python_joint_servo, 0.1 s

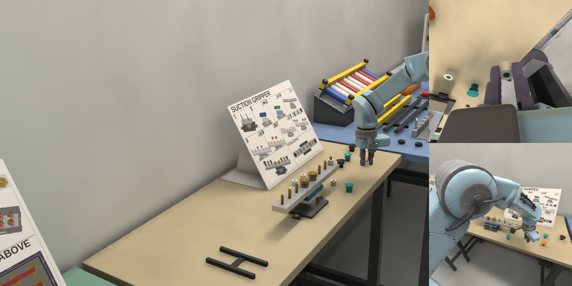R joints 37 43 10 87 -24 58 5, 555 -297 60, 1 0 -100, -70 -71 0, 15. Torso joints 498. Base. Camera 28 1241 715, 56 -76 -34, -81 -58 -5
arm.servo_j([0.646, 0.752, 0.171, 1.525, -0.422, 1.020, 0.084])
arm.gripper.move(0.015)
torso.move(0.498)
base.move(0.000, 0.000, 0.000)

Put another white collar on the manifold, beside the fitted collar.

arm.servo_j([0.584, 0.706, 0.176, 1.520, -0.432, 1.081, 0.125])
arm.gripper.move(0.000)
